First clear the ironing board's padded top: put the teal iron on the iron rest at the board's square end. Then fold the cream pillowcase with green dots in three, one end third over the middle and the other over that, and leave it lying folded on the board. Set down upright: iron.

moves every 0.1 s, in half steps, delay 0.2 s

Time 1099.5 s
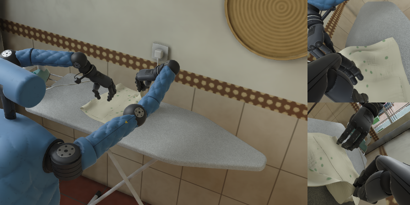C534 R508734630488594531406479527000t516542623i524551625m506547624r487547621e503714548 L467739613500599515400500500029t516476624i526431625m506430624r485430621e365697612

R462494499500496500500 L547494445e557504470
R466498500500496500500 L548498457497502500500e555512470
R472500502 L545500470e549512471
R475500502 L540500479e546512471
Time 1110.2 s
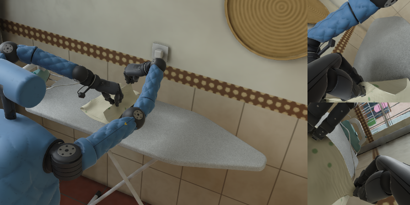C534 R495733644490588547406476526000t516543623i524551625m506547625r487547621e502719550 L481738605526594522403526504000t516462625i524449625m506447626r487452621e369682602

R499494507498512493500 L482482518496502507500
R496496507498512493500 L478490516498504506500
R491496508497512492500 L477496514499506502500
R484498510497512492500 L474498518498506499500r500501500
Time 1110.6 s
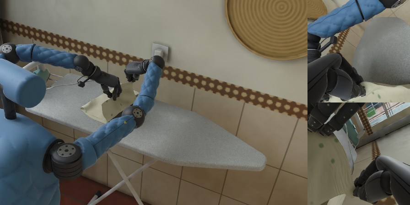C534 R497732646498589545409480535000t516543623i524552625m506547625r487547621e502717550 L478733609519597517402518504000t516462625i524449625m506447626r487452621e367686605

R480500511498512490500 L473498519498508499500
R477502512496510489500 L473498519499508502500
R474502515496510489500 L472500518499508502500e477520517
R471506515496512489500 L470504519497510500500e480522517
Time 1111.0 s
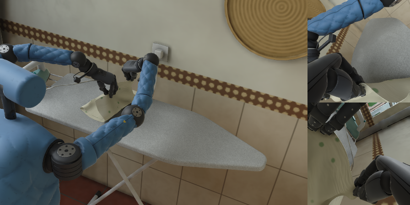C534 R495732648507590543411486544000t516543623i524552625m506547625r487547621e501717550 L473733613519597515402518509000t516462625i524449625m506447626r487451621e363689609

R471510515498514487500 L470508519498514499500e479532521
R473516516498512487500 L472516518497512500500
R473516516498512490500 L474516518497508500500
R474520512498510490500e483496514 L477518514500506500500
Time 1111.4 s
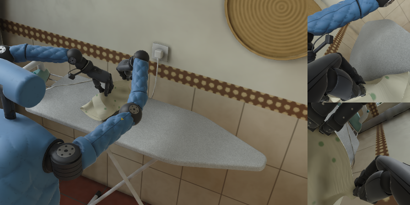C534 R490734652519590539415496552000t516543623i524552625m506547625r487547621e499716552 L467735617520597512403518517000t516462625i524450625m506447626r487452621e358693613

R475520510499508492500 L478520510500502500500
R479520509498508493500 L481522510
R484522507498506496500 L485522508
R489514504500504497500 L489514504
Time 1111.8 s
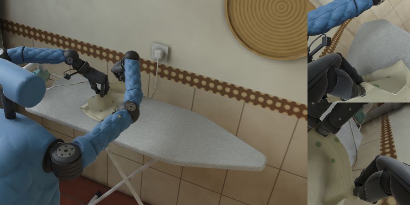C534 R485739656528589535419503558000t516544623i524552626m506547625r487547621e496715554 L462739621520597510404518521000t516462625i524450625m506447626r487452621e353698617

L496502499
hold
hold
hold
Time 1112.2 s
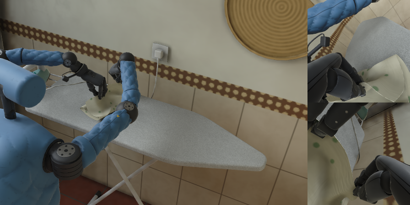C534 R483742657531589533421505561000t516544623i524552626m506547625r487547621e495716555 L460743623520597510404518521000t516462625i524450625m506447626r487452621e351700618

hold
R500498497
R501498496 L500496497
hold
hold
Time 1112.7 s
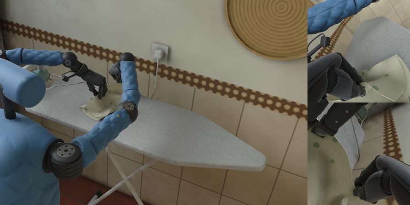C534 R483742657531589533421505561000t516544623i524552626m506547625r487547621e495716555 L460743623520597510404518521000t516462625i524450625m506447626r487452621e351700618

hold
R496504499 L497504500
R493512502 L493512502
R492516503 L492516503
R490516502 L492516503
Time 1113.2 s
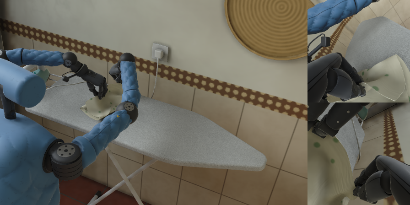C534 R483743657531589533421505561000t516544623i524552626m506547625r487547621e495717555 L460743623520597510404518521000t516462625i524450625m506447626r487452621e351700618

R492514501500498500500 L490514502
R492514501 L490514502
R492514501 L492514503
R492514501 L493514502
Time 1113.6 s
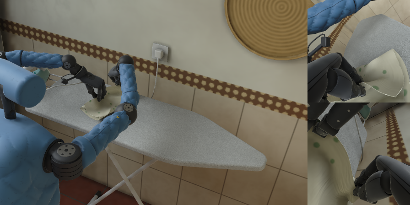C534 R482747659531589533420505560000t516544623i524552626m506547625r487547621e494719556 L459747624520597510404518521000t516462625i524450625m506447626r487452621e350703619

L494508500
R497500497
hold
hold
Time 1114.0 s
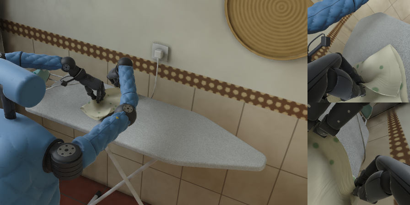C534 R481750659531589533420505560000t516544623i524552626m506547625r487547621e493721557 L458750625520597510404518521000t516462625i524450625m506447626r487452621e349704620

R497496500t504524489i499482492m500494496r500501500 L497496497t504469486i499517492m500510494r500499500
R494496500500502500500t502514495i499489496m500498498r500503500 L493498499t503479492i499510496m500507496r500498500
R492496501t501497500i500502499m500508500r499508499 L492498501t501497498i500496500m500498498r499491500
R492496501i500500499m500505500r500505500 L492498501t501498499i500498500m500501499r500496500e497500500
R492496503t502491500i501505498m500509500r499508500 L490496502t501503499i501492500m500495499r499493500
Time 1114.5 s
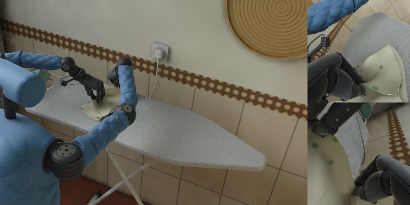C534 R480750660531589533421505560000t516544623i524553626m506548625r487548621e493720557 L457750625520597510404518521000t516462625i524449625m506447626r487451621e348704620

R490496502t501494501i500501498m500505501r500502500 L489494501t501501499i500497499m500498499r500498500
R487494502t501490501i501506498m500511501r499507500 L487496502t501506499i501493498m500493499r499493500
R489494504t500496500r500504500 L487494502t500502500i500499500m500498500r500498500
R486490507t500493500i501510499m500512500r499509500 L486492504t500507500i501494500m500494500r499493500
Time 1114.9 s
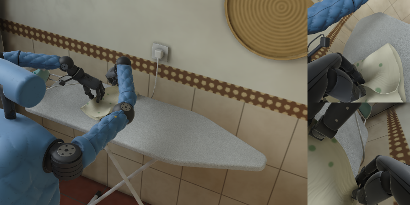C534 R479750661531589533421505561004t517537623i524557624m506556624r487557621e491720558 L455750626520597510404518521003t517463624i524443625m506443625r487444621e346704620

R485486505t500498500i501507500m500503500r500504500 L485488505t500504500i500497500m500496500r500496500
R485480505t500493500i501509500m500505500r499508500 L486482504502502501500t500509500i501492500m500491500r499491500
R489476504t500495500i500503502m500501500r500504500 L487474502t500503500i500497500m500497500r500498500
R493464499t500491500i500505502m500507500r499509500 L490464502500500500500t500506500i501494500m500494500r499494500
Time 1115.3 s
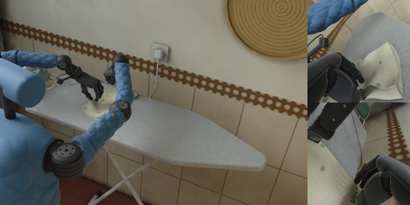C534 R476748663531589533421505561021t517530624i525567623m506567625r486564621e488719560 L452749627520597510404518521014t517469623i525438624m506438624r486437621e344704620

R498454496t500496500i500500501m500502500r500503500 L493454502t500503500i500497500m500498500r500497500
R500444494t500493500i500505500m500507500r499507500 L496444499t500508500i501492500m500493500r499492500e504478493
R500438494t500498500i500501500m500501500r500501500 L495440496t500503500i500498500m500498500r500498500
R500442494t500495500i500505500m500505500r500505500 L497444495t500507500i501494500m500493500r499494500
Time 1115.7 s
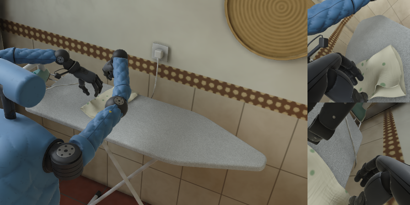C534 R475741664531589533421505561033t517522624i526572625m506572625r485572621e484714562 L450742628520597510404517521027t517475623i526431624m506431624r485431621e342702620

R498456493 L497456497t500506500i500495500r500495500
R501470493 L498468499
R504482493 L500482497m500498500
R501492493 L500490497
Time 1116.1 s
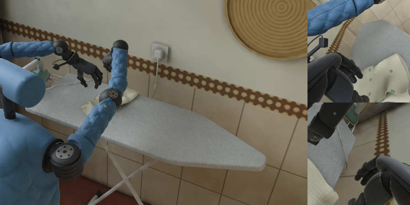C534 R475730664531589533421505561043t517517624i526577625m506577625r485577621e477707563 L450731628520597510404517521041t517482623i526425624m506424624r485424621e342697618

R499496492
hold
hold
hold
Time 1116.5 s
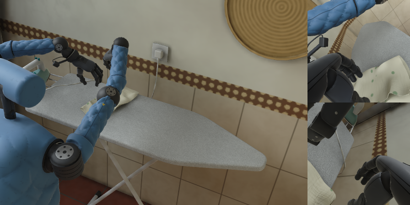C534 R475728664531589533421505561045t517516624i526578625m506578625r485578621e476705563 L450728628520598510404517521045t517484623i526423624m506422624r485423621e343696618

hold
hold
R498498490
hold
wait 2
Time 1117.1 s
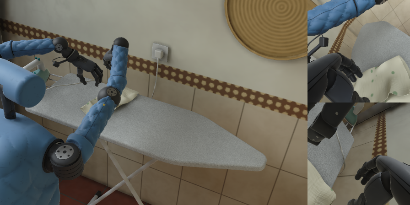C534 R475728664531589533421505561045t517516624i526578625m506578625r485578621e477705563 L450728628520597510404517521045t517484623i526423624m506422624r485423621e343696618

R506490487502502501500
R514480481500504503500
R522476474499504504500
R523476470500504506500
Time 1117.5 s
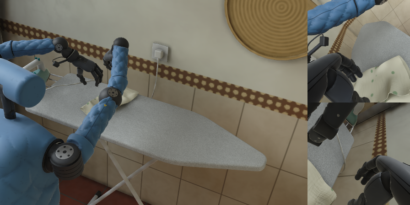C534 R476727663531589533421505561045t517516624i526578625m506578625r485578621e479706562 L450728628520597510404517521045t517484623i526423624m506422624r485423621e343696618

R531480464500506506500e548500472
R539482457500508506500t500499500
R547478448501510508500
R552480439499512510500m500501500r500501500
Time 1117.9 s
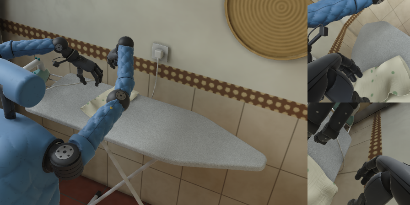C534 R482723657529590532423502564045t517516624i526578625m506578625r485578621e488705558 L450728628520597510404517521045t517484623i526423624m506422624r485423621e343696618

R560480433499514510500
R564478429501514511500t500499500i500501500
R568478424500514513500
R572480419497516513500t500499500i500501500m500501500r500501500
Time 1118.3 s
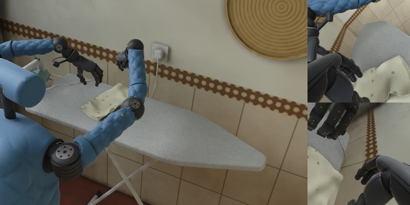C534 R493719645526592530429497571046t517516624i526578625m506578625r485578621e503707547 L450728628520597510404517521045t517484623i526423624m506422624r485423621e343696618

R572482419498516511500e548508435
R570482418500514513500t500499500i500501500r500501500e545502433
R568482421500514513500e537506439
R567482425500514513500t500499500i500501500m500501500r500501500e529510445
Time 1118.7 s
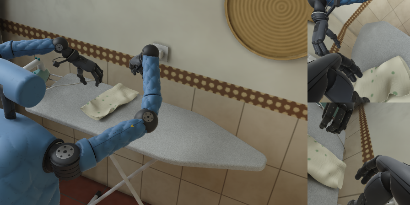C534 R509715628521594527439491579048t517515624i526579625m506579625r485579621e515709532 L450728628520597510404517521045t517484623i526423624m506422624r485423621e343696618

R562484432499514510500e522510453
R555486436498512509500e516506453
R547490445499510507500
R540492453499510507500
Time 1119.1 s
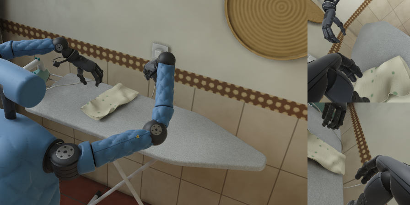C534 R523712611515596526449485584049t517514624i527579625m506580625r484580621e523711518 L450728628520597510404517521045t517484623i526423624m506422624r485423621e343696618

R530494462499508504500
R522494471500504503500
R510494485
hold
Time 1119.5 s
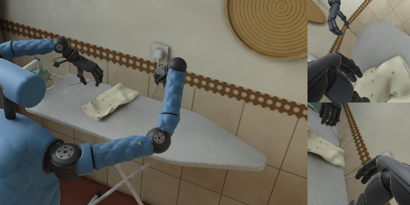C534 R533711601511596524456483588049t517514624i527580625m506580625r484580621e526712509 L450728628520598510404517521045t517484623i526423624m506422624r485423621e343696618

R496496499
hold
L500500497
L510518485500498506500
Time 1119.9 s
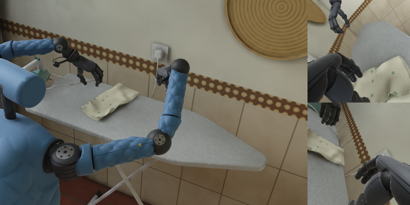C534 R534710599511596524456483588049t517514624i527580625m506580625r484580621e526712508 L450728628520598510404517521045t517484623i526423624m506422624r485423621e343696618

L523536473501498511500
L529542467502498513500
L525540471504498511500e539498491
L519536474503498508500e536498492
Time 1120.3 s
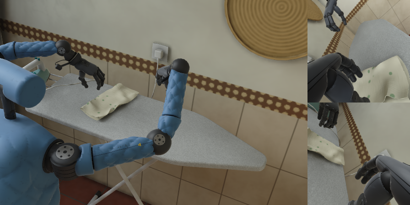C534 R534710599511596524456483588049t517514624i527580625m506580625r484580621e526712508 L453733625515598511403513521045t517484623i526423624m506422624r485423621e347696617

L514532478502498507500e526502494
L508530481e518506497
L502526486500500503500
L496522489
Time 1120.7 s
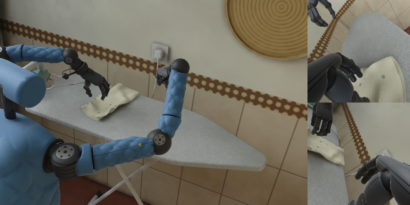C534 R534710599511596524456483588049t517514624i527580625m506580625r484580621e526712508 L458741620508599513402505519045t517484623i526423624m506422624r485423621e353695615

L495520490
L492516493
L492514493
L492512493
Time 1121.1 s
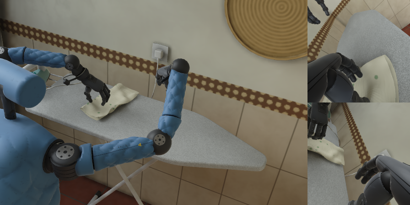C534 R534710599511596524456483588049t517514624i527580625m506580625r484580621e526712508 L458747617506599513402504519045t517484623i526423624m506422624r485423621e354696615

L492512493
L494510492
L494508492
L494506492
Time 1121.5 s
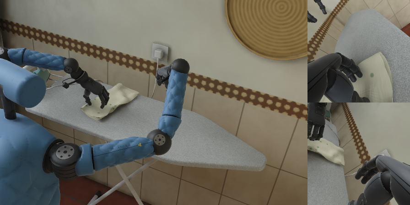C534 R534710599511596524456483588049t517514624i527580625m506580625r484580621e526712508 L457751616507599513402504519045t517484623i526423624m506422624r485423621e353696616

L491506492
L494502495
hold
hold
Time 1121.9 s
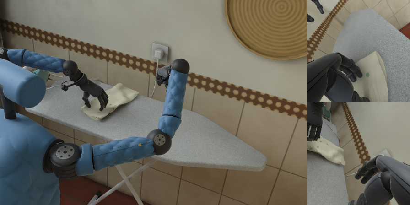C534 R534710599511596524456483588049t517514624i527580625m506580625r484580621e526712508 L456753615507599513402504519045t517484623i526423624m506422624r485423621e353697616

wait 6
L496500499
L495498496
L494498495
L494498492
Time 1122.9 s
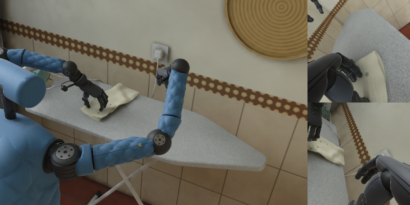C534 R534710599511596524456483588049t517514624i527580625m506580625r484580621e526712508 L456753615507599513402504519045t517484623i526423624m506422624r485423621e353697616

L491498489
L491498489
L489498491
L492500491
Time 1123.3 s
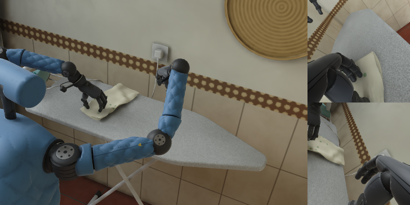C534 R534710599511596524456483588049t517514624i527580625m506580625r484580621e526712508 L455753613507599513402504519045t517484623i526423624m506422624r485423621e352696616

L494500492
hold
L495498496
hold
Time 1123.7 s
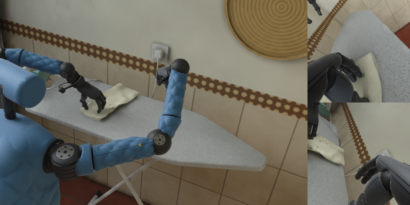C534 R534710599511596524456483588049t517514624i527580625m506580625r484580621e526712508 L454754612507599513402504519045t516484623i526423624m506422624r485423621e351695616

hold
Lt501500501
hold
L497500500
hold
L497502497
hold
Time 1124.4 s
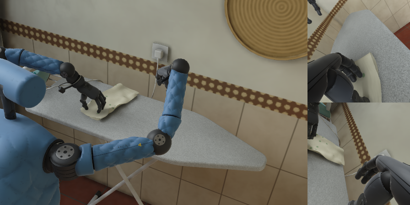C534 R534710599511596524456483588049t517514624i527580625m506580625r484580621e526712508 L454754611507599513402504519044t516484624i526423624m506422624r485423621e351695616

Lt501501500
hold
L497502500
L496504499
L495504496
L492502493
L492504491
L491504489t502502499
L492504491t503502499
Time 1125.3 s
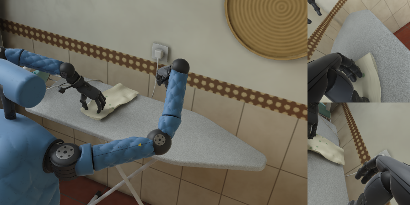C534 R534711599511596524456483588049t517514624i527580625m506580625r484580621e526712508 L453754611506599513402504519044t516483624i526423624m506422624r485423621e350695616

L492502493i500500501
L494502495t503502500
Lt503501501
Lt502501501
